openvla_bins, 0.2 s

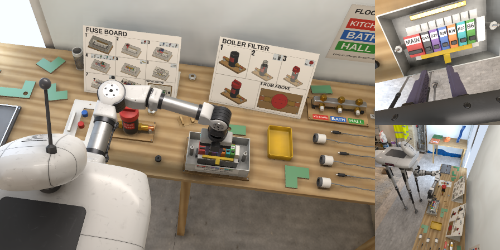R 97 102 1444, -5 55 83, 99 13 -2, 34. Base. Camera 2237, 5 -56 -83

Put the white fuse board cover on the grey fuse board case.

94 119 125 128 128 128 93 128 128 128
